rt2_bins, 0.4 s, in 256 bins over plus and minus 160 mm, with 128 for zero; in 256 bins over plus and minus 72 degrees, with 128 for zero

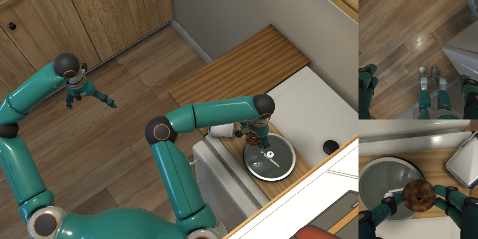R 455 -371 950, 0 0 -100, 79 62 0, 48, tips 0 -33 145, 12 32 147, -12 33 146. L 495 184 1063, 0 0 -100, 0 -100 0, 126, tips 0 75 145, 12 -74 147, -12 -74 147. Base. Camera -41 -253 2141, 42 11 -90, 10 -99 -8

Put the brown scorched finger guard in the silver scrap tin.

0 163 182 125 128 128 128 188 128 128 128 128 128 128 128 128 128 128 128 128 128 128 128 0 128 128 128 128 128 128 128 128 128 128 128 128
